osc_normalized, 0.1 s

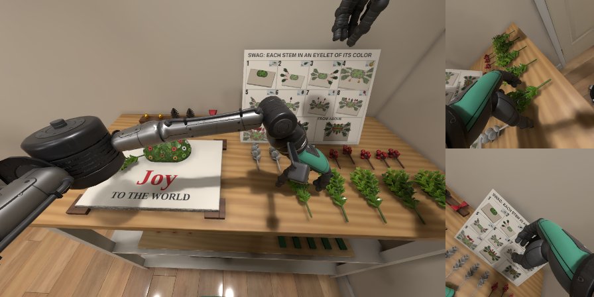R 600 -241 1121, 9 2 -100, 98 16 9, 22, tips 15 29 125, 21 65 125, 4 66 125, -12 66 122, -28 68 109. L 433 -186 831, 4 0 -100, 1 100 0, 85, tips 15 3 125, 24 -97 125, 6 -96 125, -10 -40 66, -21 -39 60. Base. Head 2 28. Camera 214 2 1167, 72 3 -69, 3 -100 -1

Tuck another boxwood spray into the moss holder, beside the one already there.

[0.000, 0.000, 0.000, 0.000, 0.000, 0.000, 0.55, 0.000, 0.000, 0.000, 0.000, 0.000, 0.000, 0.000, 0.000, 0.000, 0.000, 0.000, 0.000, 0.000, 0.000, 0.000, 0.000, 0.001, -0.012, 0.000, 0.000, 0.000, -0.77, 0.000, 0.000, 0.000, 0.000, 0.000, 0.000, 0.000, 0.000, 0.000, 0.000, 0.000, 0.000, 0.000, 0.000, 0.000, 0.000, 0.000, 0.000, 0.000, 0.000]
